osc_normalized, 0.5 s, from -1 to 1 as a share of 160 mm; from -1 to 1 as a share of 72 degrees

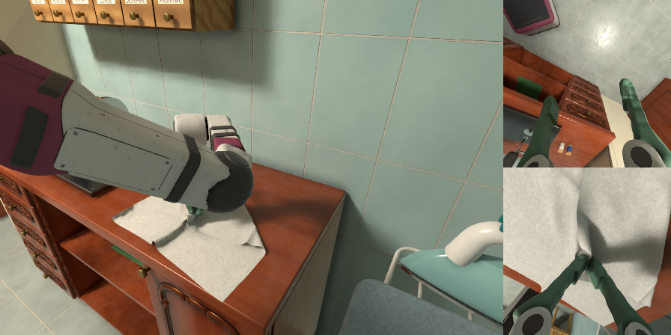R 335 -416 36, 1 1 -100, -34 -94 -1, 2. L 533 382 209, 0 0 -100, 0 100 0, 100. Camera -233 -418 465, 85 -20 -49, -23 -97 1

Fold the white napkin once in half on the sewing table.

[0.068, -0.505, 0.057, -0.005, 0.000, 0.263, 0.93, -0.001, 0.002, 0.000, 0.000, 0.000, 0.000, -1.00]
